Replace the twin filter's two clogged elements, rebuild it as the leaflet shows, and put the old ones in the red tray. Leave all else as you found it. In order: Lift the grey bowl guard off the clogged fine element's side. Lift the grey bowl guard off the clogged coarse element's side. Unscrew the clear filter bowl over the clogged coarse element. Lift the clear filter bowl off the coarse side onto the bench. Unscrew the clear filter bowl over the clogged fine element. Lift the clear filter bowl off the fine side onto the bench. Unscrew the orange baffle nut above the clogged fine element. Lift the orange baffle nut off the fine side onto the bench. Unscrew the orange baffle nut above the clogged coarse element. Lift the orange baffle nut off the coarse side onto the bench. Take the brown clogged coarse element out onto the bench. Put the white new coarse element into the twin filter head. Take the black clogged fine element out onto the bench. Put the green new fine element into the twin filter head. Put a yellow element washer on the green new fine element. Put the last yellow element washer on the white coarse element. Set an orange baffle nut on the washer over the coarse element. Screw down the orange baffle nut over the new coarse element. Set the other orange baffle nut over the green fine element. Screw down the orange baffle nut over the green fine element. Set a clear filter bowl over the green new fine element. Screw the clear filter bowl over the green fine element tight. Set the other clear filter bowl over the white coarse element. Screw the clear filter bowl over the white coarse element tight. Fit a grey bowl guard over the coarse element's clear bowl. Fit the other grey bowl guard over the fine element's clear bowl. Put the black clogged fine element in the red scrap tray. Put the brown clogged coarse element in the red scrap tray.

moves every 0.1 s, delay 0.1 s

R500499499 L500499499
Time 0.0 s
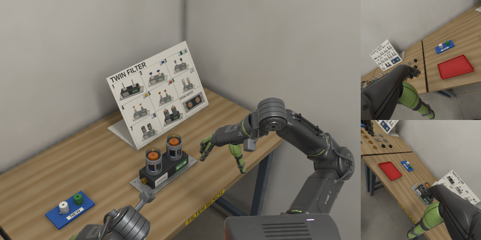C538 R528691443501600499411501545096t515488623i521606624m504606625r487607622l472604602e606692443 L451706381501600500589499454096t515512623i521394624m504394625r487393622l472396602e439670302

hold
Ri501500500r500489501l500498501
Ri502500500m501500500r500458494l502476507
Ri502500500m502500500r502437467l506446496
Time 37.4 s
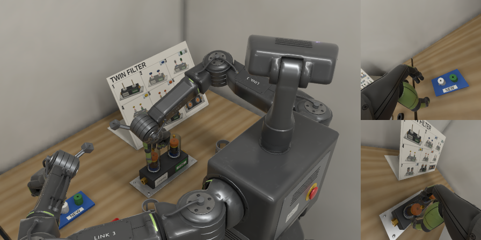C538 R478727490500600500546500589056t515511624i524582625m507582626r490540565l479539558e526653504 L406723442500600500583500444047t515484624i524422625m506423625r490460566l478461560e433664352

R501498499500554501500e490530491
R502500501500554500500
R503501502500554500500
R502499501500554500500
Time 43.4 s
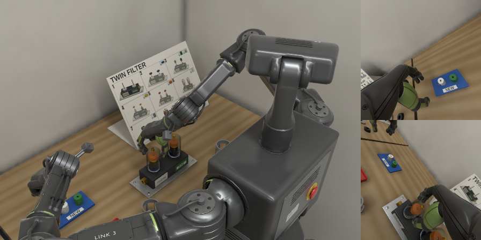C538 R478726490500600500414500552054t514512625i524581626m507581626r490543557l478541552e554645523 L407723442500600500583500444047t515484624i524422625m506423625r490460566l478461560e433664351

R500500500500554500500r500498507l501498505
R501499500500555500500r500500504l500499503e458507475
R502499499500555499500r500500504l500500503
R502499499500554499500m499499500l500500502
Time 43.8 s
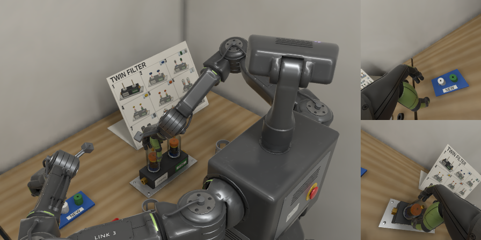C538 R478726490499600500468500595057t515511624i524583626m507583625r490541563l478539556e538649513 L406723442500600500583500444047t515484624i524422625m506423625r490460566l478461560e433664352

R502500500500554499500r500500502
R502499500500555499500r500500502l501500501e474511476
R501499500500555500500l501500501e476504475
R500498499500553500500r500499501
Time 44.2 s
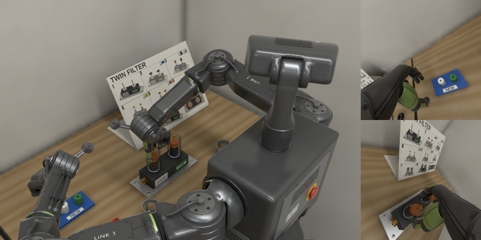C538 R478726490500600500546500589056t515511624i524583626m506582625r490541565l478540558e527653504 L406723442500600500583500444047t515484624i524422625m506423625r490460566l478461560e433664352

R501499499500554500500e489527489
R502500500500554500500l500500501
R503500502500553500500
R502499501500553500500
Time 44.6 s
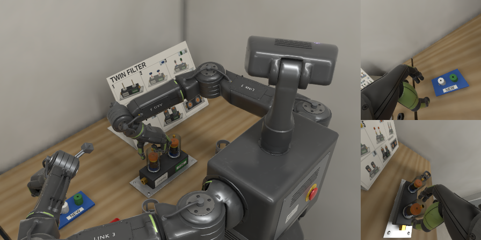C538 R477726490500600500596500528056t515511624i524583626m506582625r490540566l479539559e524663501 L406723442500600500583500444047t515484624i524422625m506423625r490460566l478461560e433664352

R502500500500554500500e503506503
R502499500500554500500
R501498501500554501500e517502519
R502500501500554501500
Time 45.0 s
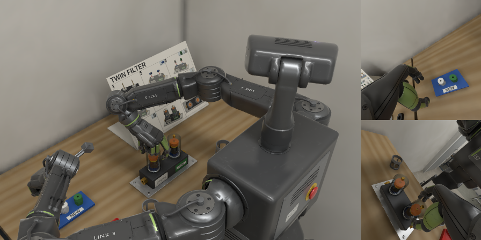C538 R477726490500600500582500442056t515511624i524583626m506582625r490540566l479539560e528665505 L406723442500600500583500444047t515484624i524422625m506423625r490460566l478461560e433664352

R502499500500554500500
R502499500500554500500
R502499500500554501500
R502498500500555502500
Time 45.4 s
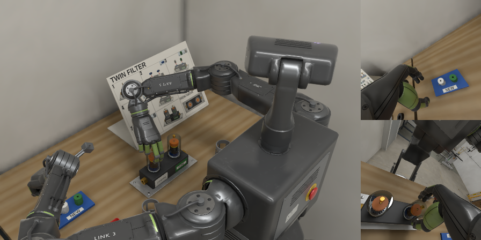C538 R477726490501600501525500403056t515511624i524583626m506582625r490540566l479539560e543666518 L406723442500600500583500444047t515484624i524422625m506423625r490460566l478461560e433665351

R502498500500554501500
R502498500500551501500
R502499499499532502500
R501499499499512502500
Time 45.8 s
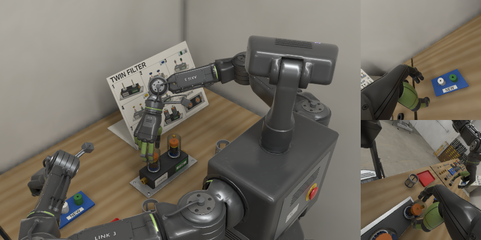C538 R478726490501600500450500413056t515511624i524583626m506582625r490540566l479539560e559663526 L407723442500600500583500444047t515484624i524422625m506423625r490460566l478461560e433665351

hold
hold
R502499499
hold
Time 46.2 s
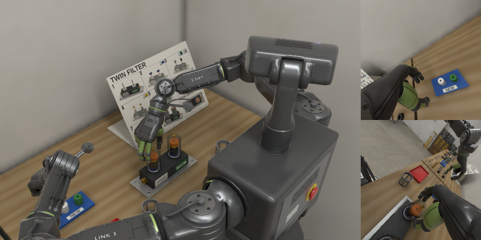C538 R477726490500600499449499414056t515511624i524583626m506582625r490540566l479539560e560663527 L406723442500600500583499444047t515484624i524422625m506423625r490460566l478461560e433665351

Rt500505500i500495500m500495500
hold
Rt500505500i500495500m500495500
Rt500504500i500494500m500495500
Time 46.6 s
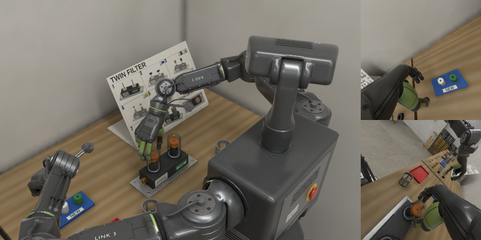C538 R477726490500600499449499414048t515515625i524578626m506578625r490540566l479539560e560663527 L406723442500600500583500444047t515484624i524422625m506423625r490460566l478461560e433665351

R501499500t500501500i499498500m500499500
Rt500509499i499496499m500497499r500500498l500500498
Rt501518497i499493498m500493498r500500497
Rt501521495i499491498m500491497r500500497l501500497
